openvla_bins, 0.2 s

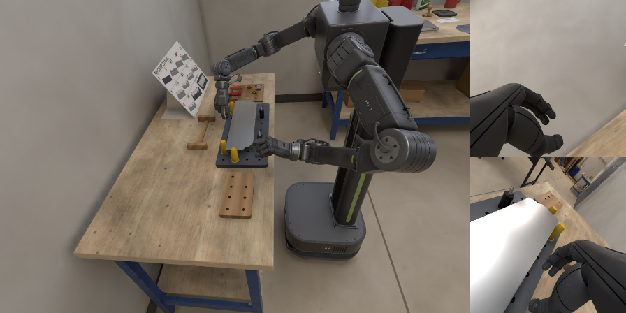R -38 -198 1184, 11 72 68, -12 69 -72, 42, tips 13 12 104, 19 66 105, 5 66 105, -8 34 55, -18 32 50. L 71 -15 873, -80 37 48, 59 63 51, 22, tips 13 -22 104, 20 -57 105, 5 -57 105, -8 -34 55, -18 -33 50. Base. Camera 1593, -11 -73 -68

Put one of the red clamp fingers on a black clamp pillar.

132 101 151 128 128 128 132 128 128 128 128 128 128 128 128 128 128 128 128 128 128 128 128 128 128 128 128 128 69 128 128 128 128 128 128 128 128 128 128 128 128 128 128 128 128 128 128
